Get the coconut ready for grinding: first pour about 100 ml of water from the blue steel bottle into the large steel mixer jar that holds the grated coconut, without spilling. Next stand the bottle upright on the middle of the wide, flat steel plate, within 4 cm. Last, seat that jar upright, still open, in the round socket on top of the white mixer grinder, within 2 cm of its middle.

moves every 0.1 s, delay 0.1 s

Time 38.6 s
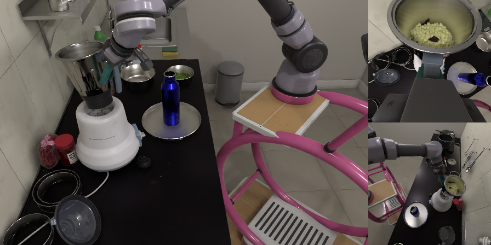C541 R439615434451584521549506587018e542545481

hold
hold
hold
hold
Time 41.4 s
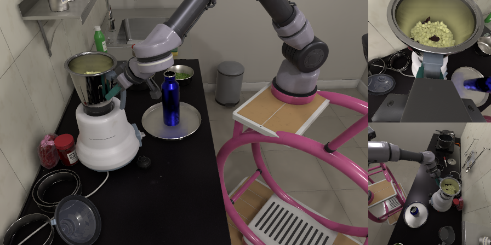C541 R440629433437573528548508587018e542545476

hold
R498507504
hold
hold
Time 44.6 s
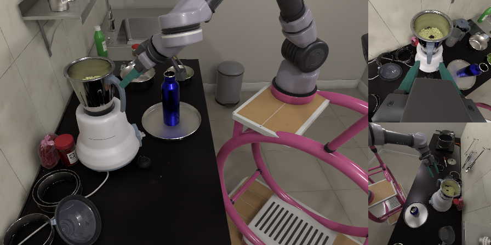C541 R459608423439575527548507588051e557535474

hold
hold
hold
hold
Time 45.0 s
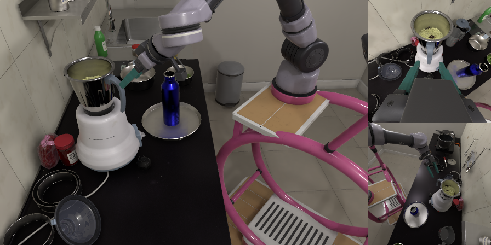C541 R459608423439575527548507587051e557535474

hold
hold
hold
hold
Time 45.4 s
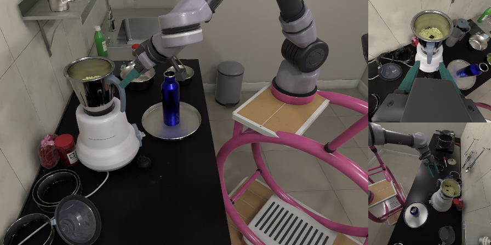C541 R459609423440575527548507587051e557535474

hold
hold
hold
hold
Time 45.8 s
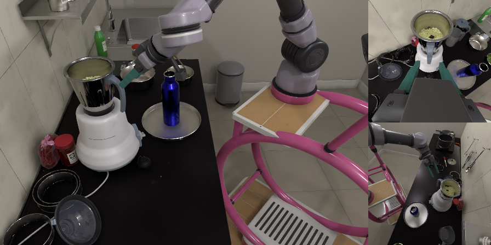C541 R459609423440575527548507587051e557535474

done
